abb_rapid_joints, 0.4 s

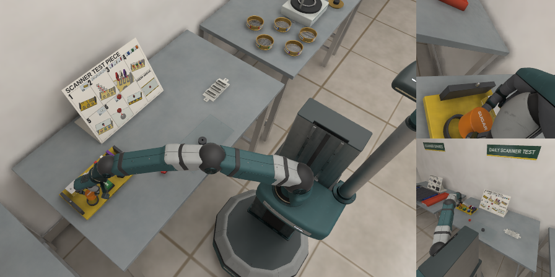R joints 53 62 47 34 0, 540 -613 88, 0 0 -100, 60 -80 0, 19, tips 15 23 124, 15 70 125, 7 44 63. Torso joints 572. Base. Camera 684 15 1301, -45 -30 -85, -61 79 5
MoveAbsJ [53.1,62.3,47.1,33.6,0.0], vmax, fine, tool0;
g_MoveTo 18.9;
Set_thumb [15.1,23.4,124.4];
Set_index [14.9,70.2,125.2];
Set_middle [6.8,44.4,62.8];
Set_torso [571.7];
Set_base [0.0,0.0,0.0];

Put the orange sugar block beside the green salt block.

MoveAbsJ [52.8,65.2,45.7,31.8,0.4], vmax, fine, tool0;
g_MoveTo 3.9;
Set_thumb [16.1,37.1,121.5];
Set_index [16.9,57.6,122.6];
Set_middle [6.8,44.4,62.7];
Set_base [-0.1,0.0,0.0];
